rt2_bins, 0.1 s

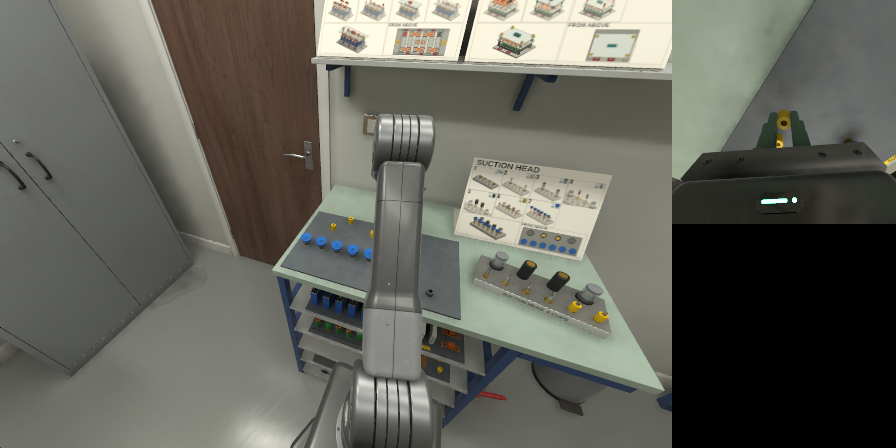R 672 94 944, 0 0 -100, -75 -66 0, 18. Base. Camera -87 32 1533, 73 28 -63, 36 -93 0

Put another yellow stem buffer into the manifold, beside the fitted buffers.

0 124 114 140 128 128 129 233 128 128 128
